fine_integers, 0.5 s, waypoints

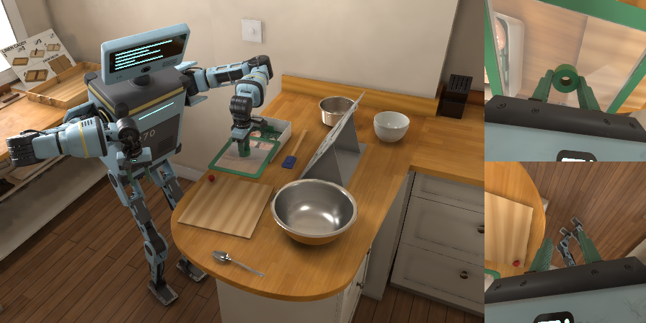R 358 -248 194, 0 1 -100, -55 -83 0, 46. L 454 179 136, 1 0 -100, 35 -94 0, 41. Base. Camera 1464 -794 1107, -59 56 -59, 72 70 -6
35792,-24801,19378,-30032,9092,83,4600,45441,17855,13621,30902,5570,80,4140,0,0,0

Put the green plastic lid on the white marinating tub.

35796,-24807,19356,-30042,9093,73,4600,36284,34209,13764,31075,4897,-53,3145,6,-2,0
